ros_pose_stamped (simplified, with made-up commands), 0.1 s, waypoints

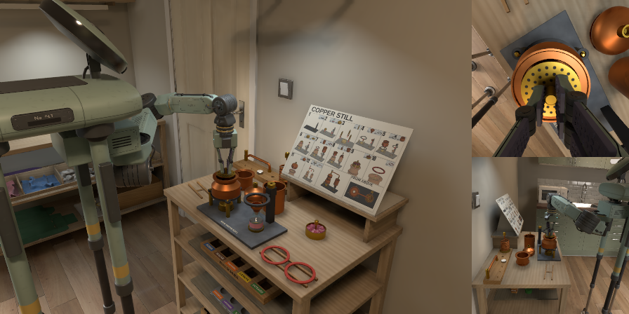R 563 -43 186, 0 1 -100, 87 -49 0, 11. Base. Camera -121 -1011 715, 56 74 -38, 80 -61 0
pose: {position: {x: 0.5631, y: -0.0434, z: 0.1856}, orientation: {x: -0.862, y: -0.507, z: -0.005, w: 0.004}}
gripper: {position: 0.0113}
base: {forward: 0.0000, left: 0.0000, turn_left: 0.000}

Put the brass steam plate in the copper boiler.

pose: {position: {x: 0.5631, y: -0.0434, z: 0.1706}, orientation: {x: -0.862, y: -0.507, z: 0.000, w: -0.001}}
gripper: {position: 0.0068}
base: {forward: 0.0000, left: 0.0004, turn_left: 0.000}
